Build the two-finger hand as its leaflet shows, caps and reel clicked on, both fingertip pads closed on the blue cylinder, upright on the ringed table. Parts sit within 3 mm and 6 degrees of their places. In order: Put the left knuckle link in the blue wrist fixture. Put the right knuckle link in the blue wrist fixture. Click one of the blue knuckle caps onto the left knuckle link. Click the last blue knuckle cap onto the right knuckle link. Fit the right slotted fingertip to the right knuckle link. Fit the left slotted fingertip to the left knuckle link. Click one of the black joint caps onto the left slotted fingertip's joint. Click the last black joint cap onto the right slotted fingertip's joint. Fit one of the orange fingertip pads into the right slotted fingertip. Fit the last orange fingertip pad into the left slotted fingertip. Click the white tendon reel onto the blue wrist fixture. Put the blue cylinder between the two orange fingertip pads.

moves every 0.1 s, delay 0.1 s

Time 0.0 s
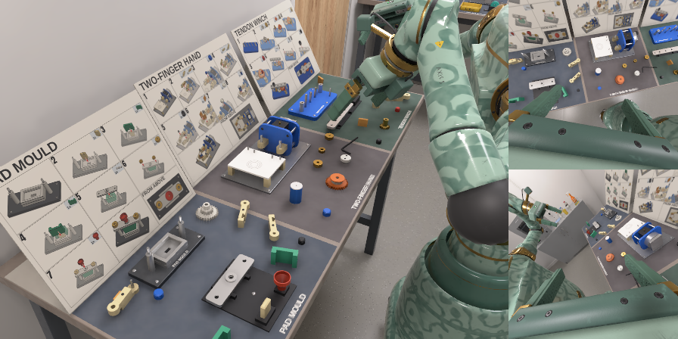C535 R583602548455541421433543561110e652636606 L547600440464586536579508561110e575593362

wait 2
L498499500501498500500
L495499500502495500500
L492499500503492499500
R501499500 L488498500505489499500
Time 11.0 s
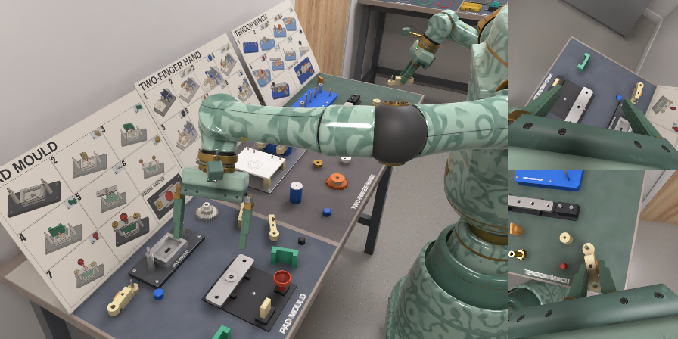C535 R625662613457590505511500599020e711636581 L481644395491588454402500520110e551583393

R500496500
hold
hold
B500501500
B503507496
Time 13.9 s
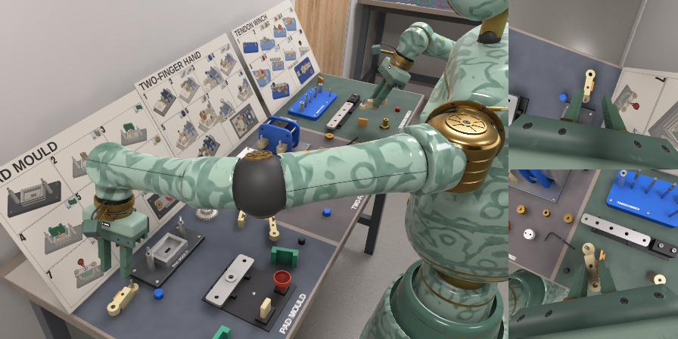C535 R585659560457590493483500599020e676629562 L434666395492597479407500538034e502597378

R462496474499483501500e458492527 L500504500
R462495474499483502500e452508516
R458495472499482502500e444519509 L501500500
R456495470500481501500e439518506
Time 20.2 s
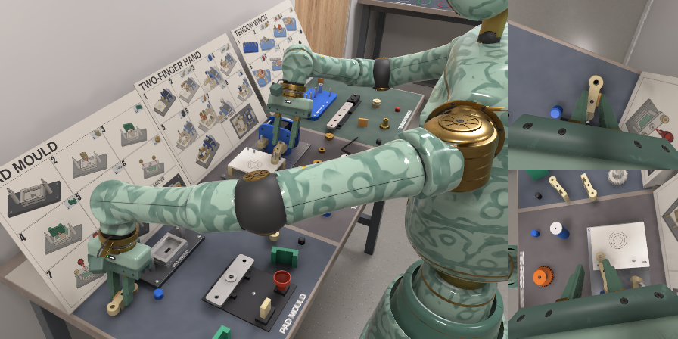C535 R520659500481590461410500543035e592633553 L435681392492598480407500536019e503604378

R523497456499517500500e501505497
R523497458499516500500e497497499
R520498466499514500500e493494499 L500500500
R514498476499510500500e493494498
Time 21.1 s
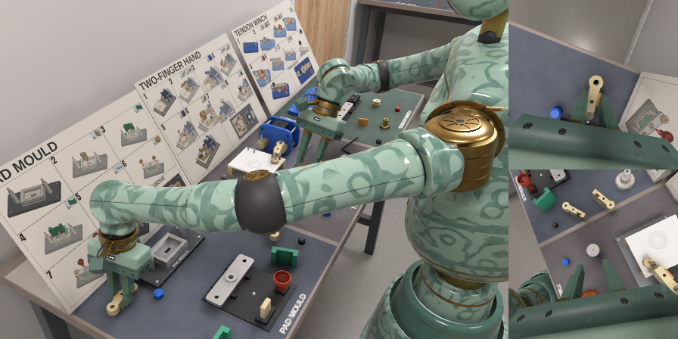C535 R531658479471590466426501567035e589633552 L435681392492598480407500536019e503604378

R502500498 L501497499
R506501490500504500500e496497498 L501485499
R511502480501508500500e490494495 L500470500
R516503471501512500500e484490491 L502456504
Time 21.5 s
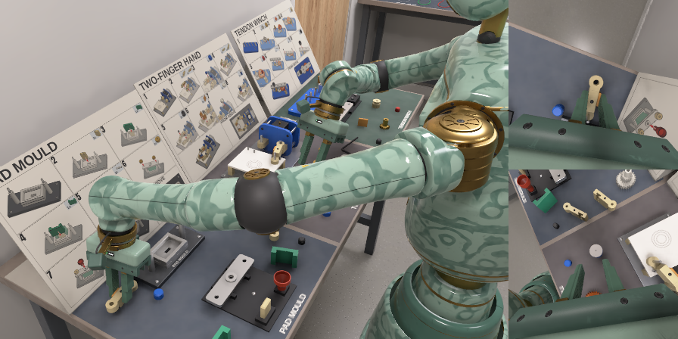C535 R534659473468590470432501573035e587632551 L435672392492598481407500536019e503601376

R519504466500514500500e478486486 L504449507
R519505468500514500500e477484483 L508449513
R516507473501513500500e478485482 L512452520
R511513483e487491487 L515461528500501499500
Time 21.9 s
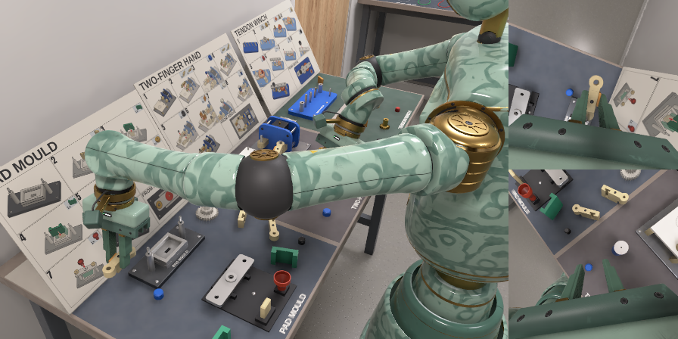C535 R541662461463590477447500585035e578625544 L438653398492598481407499536019e504589373

R506519491500502500500e495498495 L516471531500504499500
R503519497e499501499 L513482525499510500500
R501514499e501502501 L508491515499516500500
R500509499e501499501 L505495511500518499500
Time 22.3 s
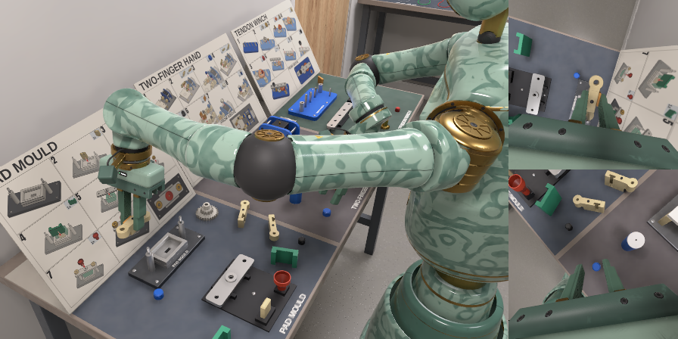C535 R542670459462590478448500586035e576625542 L443644408489598481413500550019e504584373

R501505500e500497501 L505497511501518499500
Re499497501 L505497512501519500500
L506497512500519500500
L506497513500519500500
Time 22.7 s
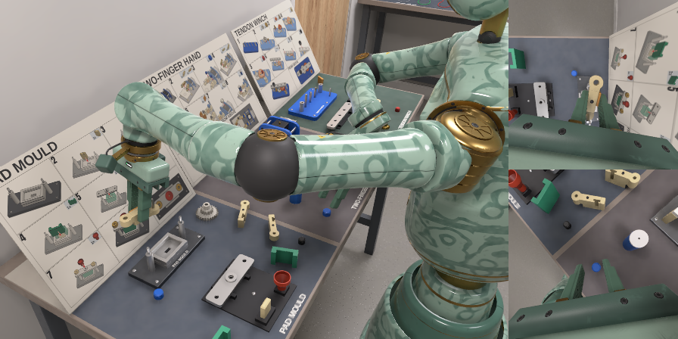C535 R542671459463590478448500585035e576624542 L445643413485598486431500572019e505583372

L506497513500518500500
L508498514500518500500
L508499516501518500500
L509499518501519500500
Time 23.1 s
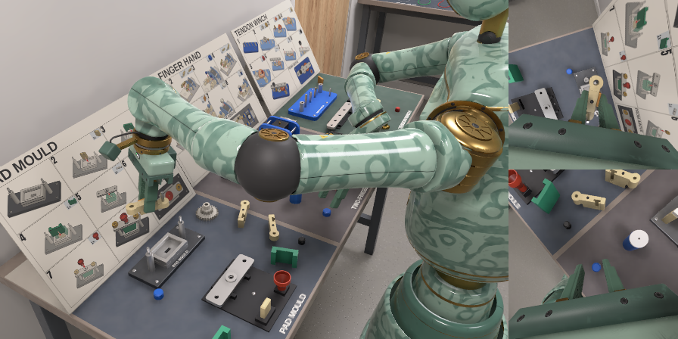C535 R542671459463590477448500585035e576624542 L448642421481598491457500590019e505583371

L510500518500519500500
L510501520500519500500
L511502522500518500500
L512502523500518500500
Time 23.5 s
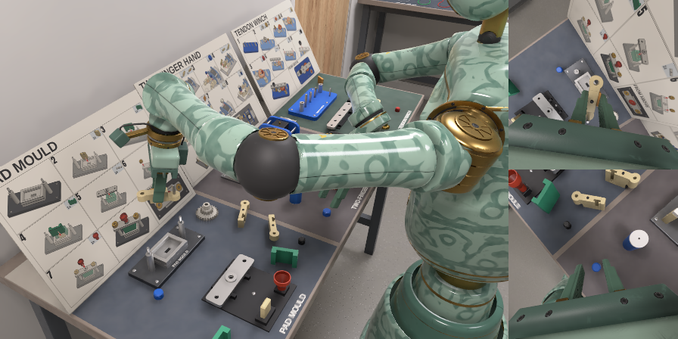C535 R542671459463590477448500585035e576624543 L453643430479598497484500599019e505583373

L513502523500518500500
L513502523500519500500
L513502524500519500500
L513502524501518500500
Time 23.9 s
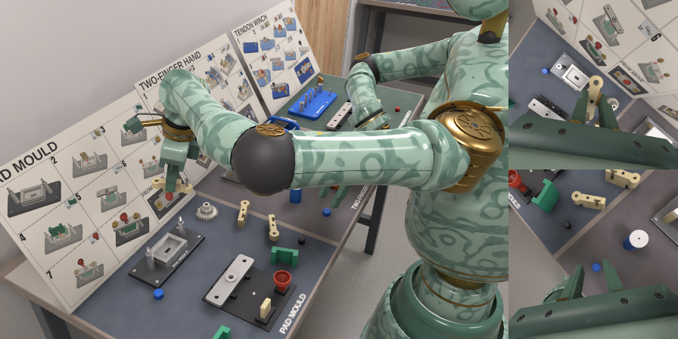C535 R542671459463590477448500585035e576624542 L458644440479598503513500599019e504583376

L512502523501518499500
L513503524500519499500
L513503524500518500500
L513502524500518500500
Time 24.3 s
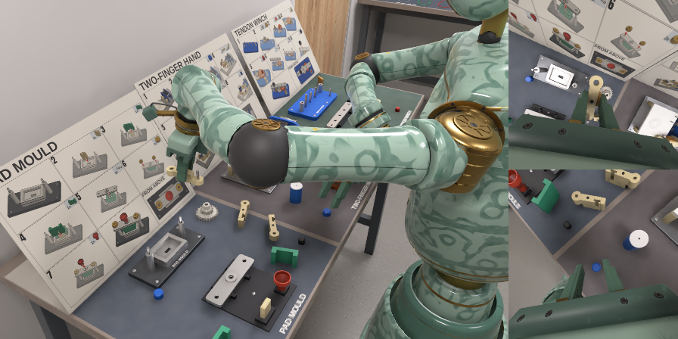C535 R542671459463590477448500585035e576624542 L463646451481598508540500592019e502584381

L513502523500519500500e498498512
L513502523501519500500e498497513
L513502524501518500500e498500513
L513502524500518500500
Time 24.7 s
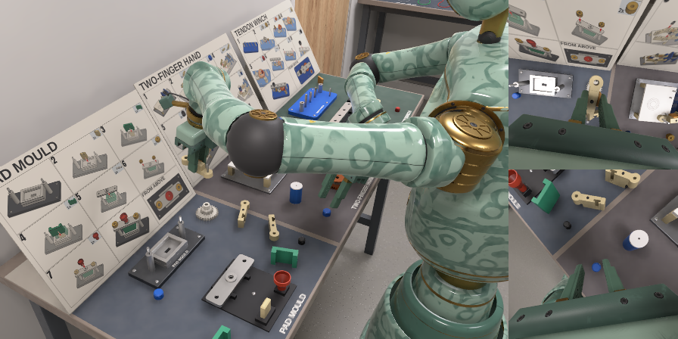C535 R542671459463590477448500585035e576624542 L468647460484598513562499579019e501583387

L513503523500519500500
L514503523500519500500
L514502523500518500500
L514501523501518500500
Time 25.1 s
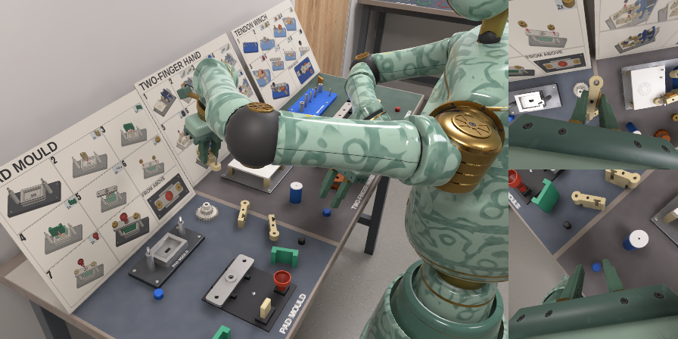C535 R542671459463590477448500585035e576624542 L474648472489598517583500555019e501584394

L513502523501518500500
L513503523500519500500
L514503523500518500500
L514502523500518500500
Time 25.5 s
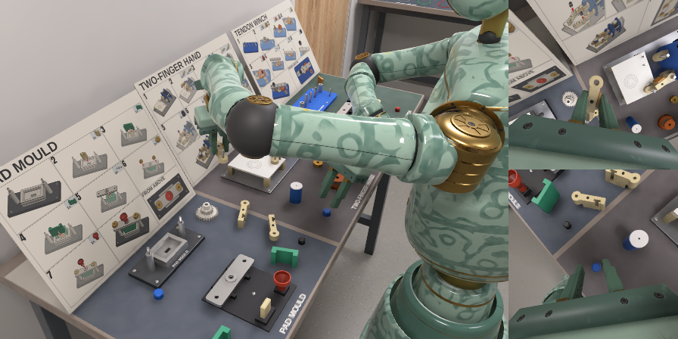C535 R542671459463590478448500585035e576624542 L480650482495598520596499530019e501585402

L513502522500518500500
L513502522500519500500
L514502523501519500500
L514502523501518500500
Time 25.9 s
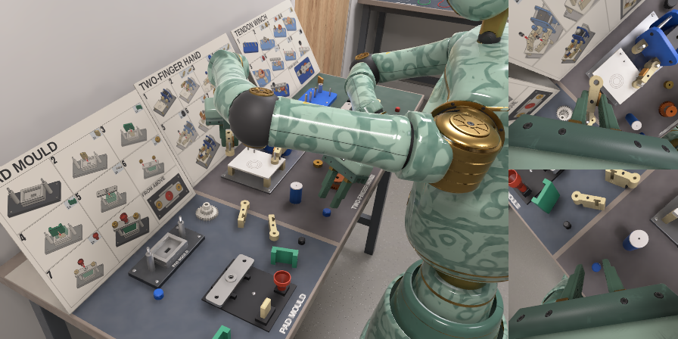C535 R542671459463590478448500585035e576624542 L486651493501598521600499501019e502586411

L514502523500518500500
L513502522500519500500
L514502522500518500500
L514502522500518500500
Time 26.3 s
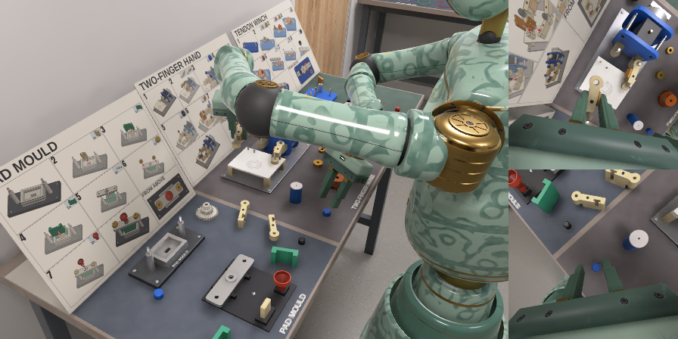C535 R542671459463590478448500585035e576624542 L491652501506598520597499476019e504588421

L514503522500518500500
L513503522500519501500
L513502521501518501500
L511501519501518500500
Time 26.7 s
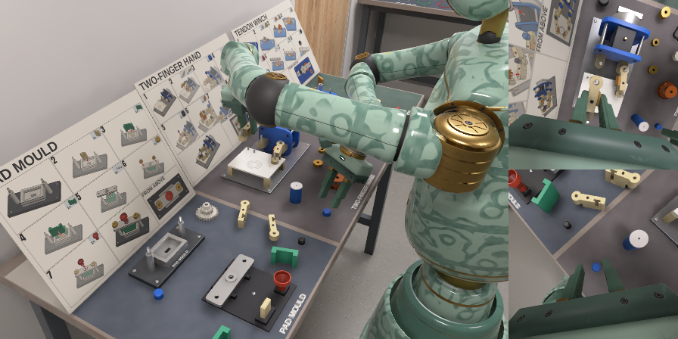C535 R542671459463590477448500585035e576624542 L496653511511598518587499450019e509590433

L510503515500517500500
L508510512500511500500
L507516511500506500500
L504517507
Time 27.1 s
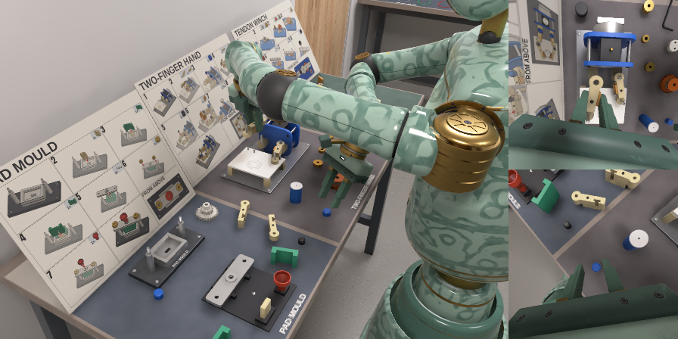C535 R542671459463590477448500585035e576624542 L500659518515598515576499435019e513593441

L501516502
L500511500
L500506499
hold
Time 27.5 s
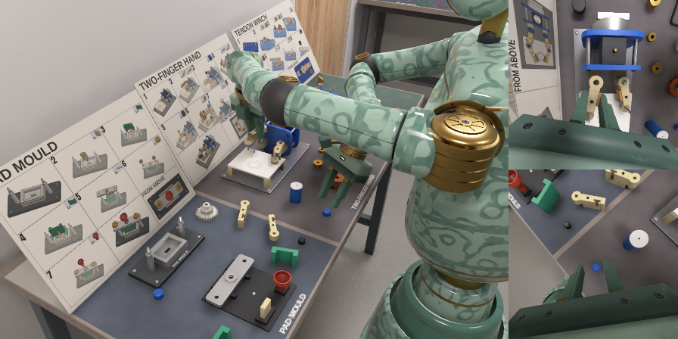C535 R542671459463590477448500585035e576624542 L500663518514598515576499435019e514596442

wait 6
L501499500
hold
hold
hold
L500500499
L498502498
L498505498501500501500
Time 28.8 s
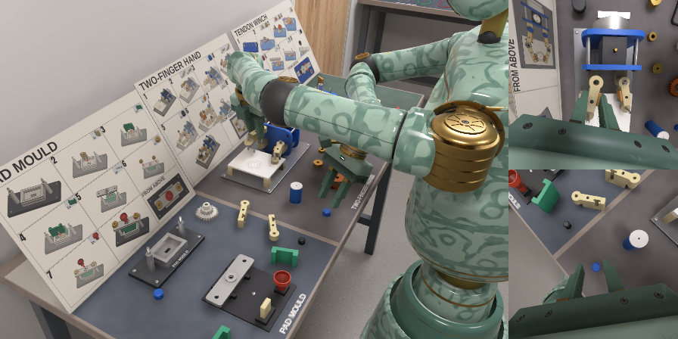C535 R542671459463590477448500585035e576624543 L500663517514598515576499435019e514597442

L499506499
L500506499
L501506499
L501506500
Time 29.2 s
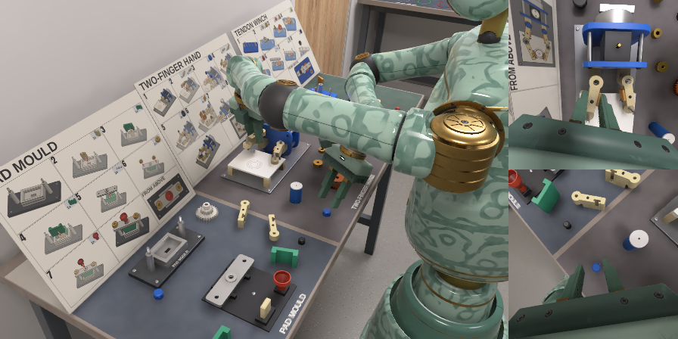C535 R542671459463590477448500585035e576624543 L499666517513598516576500435019e513598441

L501507500
L501506500
L501506500
L501506500
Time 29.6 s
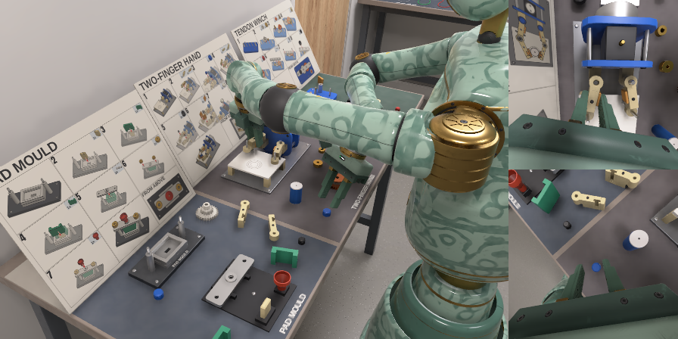C535 R542671459463590477448500585035e576624542 L499669517513598516576500435019e514600442

L501506500
L501506500
L501506500
L501507500
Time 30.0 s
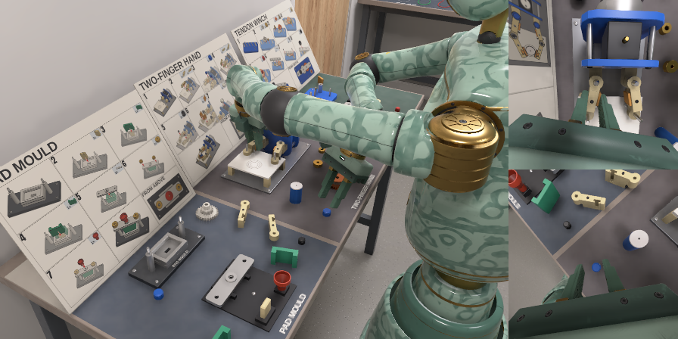C535 R542671459463590477448500585035e576624542 L499671517514598517576500435019e514601442

L501506500499500500500
L501505499
hold
hold
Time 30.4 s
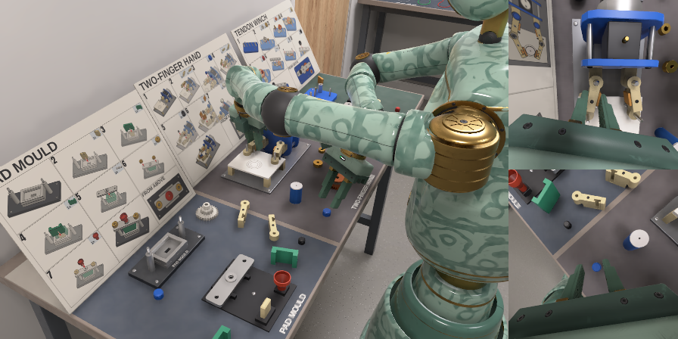C535 R542671459463590477448500585035e576624543 L499671517514598517576500435019e514601442

R499508501e500499501 L501503500
R497515502499501501500e501499502 L501502500499500500514
R498516501e501499501 L501502500499500501510
R500514501
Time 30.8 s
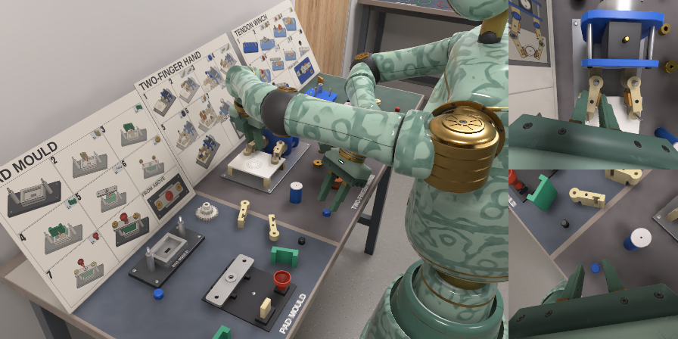C535 R542675459462589477449500586035e576624543 L499672517514598516576500435033e515602442

R500509500e499499500 L500499499500500500500
R500506500e497496500 L500496499
L500484499
R501500499500500500466 L500471498500500500505
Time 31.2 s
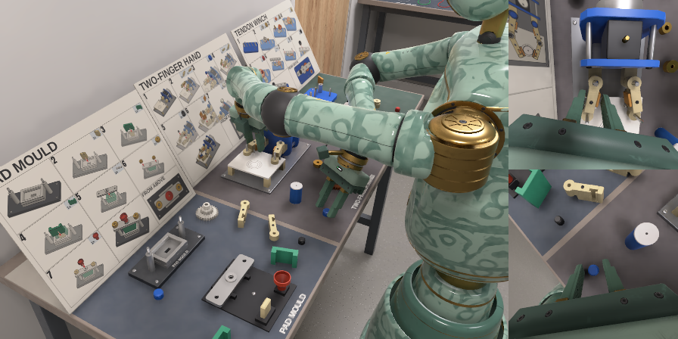C535 R541679460462589477449500586035e576623543 L499669517514598516576500435029e514600442

L497469489501497500500
L492473479501493500500
R500500500 L486483467502488499500
L483492458503484498500
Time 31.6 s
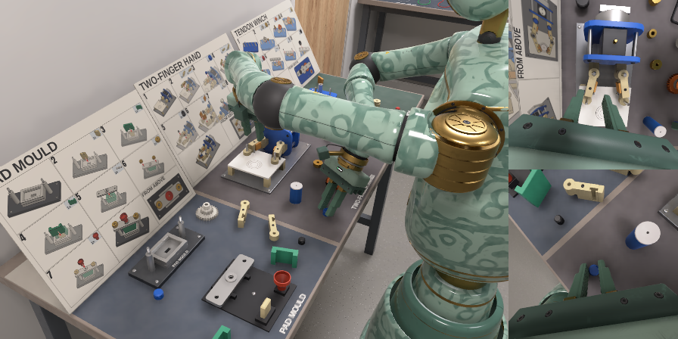C535 R541679460462589477449500586019e576623543 L496658509512597519582501443034e507592429

L482497452503482497500
L481498452503482497500
L484498461502485498500
L489499472502490499500
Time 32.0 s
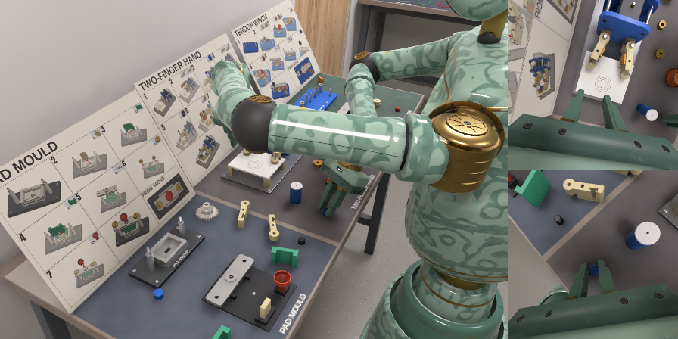C535 R541679459462589477449500586019e576623543 L488657489509596527594500466034e500592406

L495499485501495500500
L499500495
hold
hold
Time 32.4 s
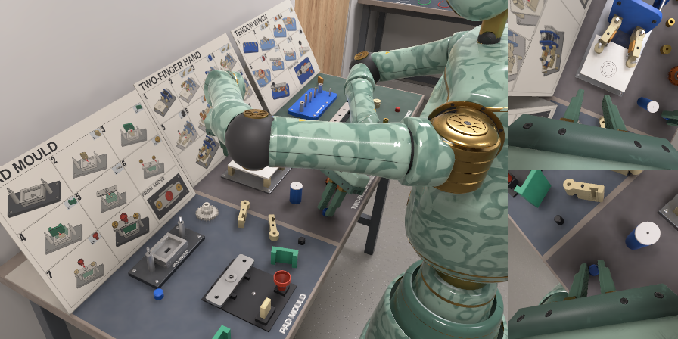C535 R542679460462589477449500586019e576623543 L487657485508596528595501470034e500592402

R499485502 L498493494500497500500
R497470506500499500500 L494487485501494499500
R491468520500497500500 L488490470502489499500
R484473535501495499500 L483496456503484499500
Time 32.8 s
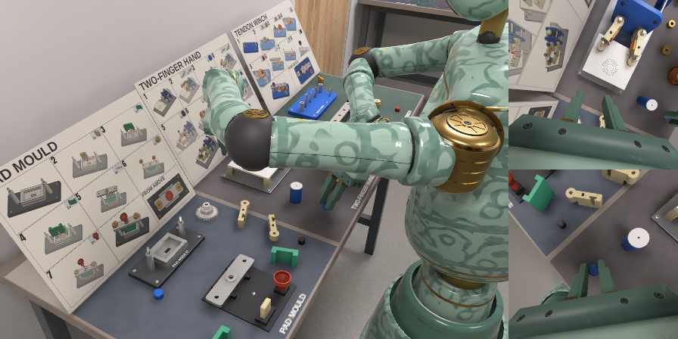C535 R540671462462589476448500585019e576617547 L485653481507595530597500476034e500590394

R480479543500494499500 L480499450504482500500
R478482545500494500500 L479500449504481500500
R478484547500494500500 L479500449503481499500
R479484547500493500500 L479500448503481500500
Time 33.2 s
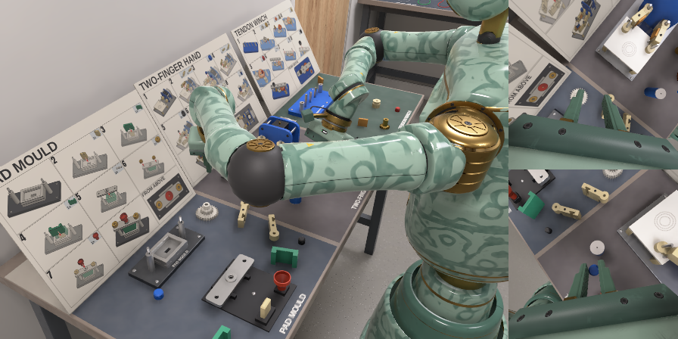C535 R531662481465590473440500580019e586609561 L476653459498593536600501504034e504592371

R478484547500493500500 L479500448503481500500
R479484547501494500500 L479499449503482501500
R479484546501494500500 L479499449503482501500
R481487542500494500500 L479499449503482501500
